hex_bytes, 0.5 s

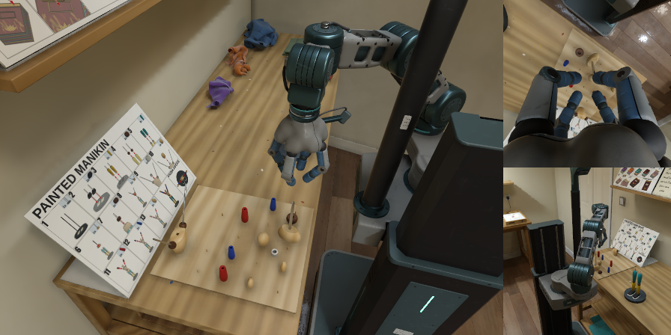R 103 522 544, 0 100 1, -47 1 -88, 34, tips 0 -27 157, 26 0 158, 0 26 158, -26 0 158. Base. Camera 758, 0 68 73, 100 0 0

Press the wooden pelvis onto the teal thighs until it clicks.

8668D2BD67FC8167FFCA1800800800800800800800800800800800800800800800
